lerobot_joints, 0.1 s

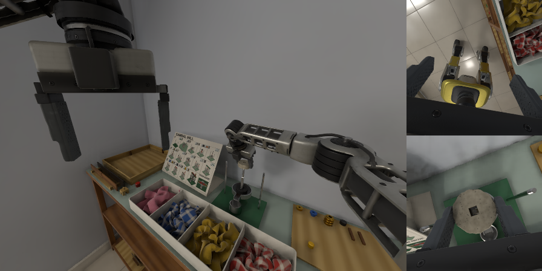R joints 96 38 -96 63 -115 89 85, 615 -379 1074, 24 -44 -87, -87 -49 1, 56. L joints 124 15 -73 85 -56 115 -98, 340 31 1315, 0 0 -100, 0 -100 0, 110. Torso joints 470. Base. Camera 129 -28 1389, 91 -28 -30, -29 -96 0
{"right_j1.pos": 96.5, "right_j2.pos": 38.0, "right_j3.pos": -95.8, "right_j4.pos": 63.0, "right_j5.pos": -114.6, "right_j6.pos": 88.8, "right_j7.pos": 85.5, "right_grip.pos": 51, "left_j1.pos": 124.0, "left_j2.pos": 15.4, "left_j3.pos": -73.5, "left_j4.pos": 84.9, "left_j5.pos": -56.2, "left_j6.pos": 115.1, "left_j7.pos": -97.8, "left_grip.pos": 100, "t1.pos": 470.2, "forward.pos": 0.0, "left.pos": 0.0, "turn_left.pos": 0.0}

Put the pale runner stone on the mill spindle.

{"right_j1.pos": 96.1, "right_j2.pos": 37.9, "right_j3.pos": -95.8, "right_j4.pos": 63.0, "right_j5.pos": -114.8, "right_j6.pos": 88.4, "right_j7.pos": 85.8, "right_grip.pos": 42, "left_j1.pos": 124.0, "left_j2.pos": 15.4, "left_j3.pos": -73.5, "left_j4.pos": 84.9, "left_j5.pos": -56.2, "left_j6.pos": 115.1, "left_j7.pos": -97.8, "left_grip.pos": 100, "t1.pos": 470.2, "forward.pos": -0.2, "left.pos": 0.0, "turn_left.pos": 0.0}
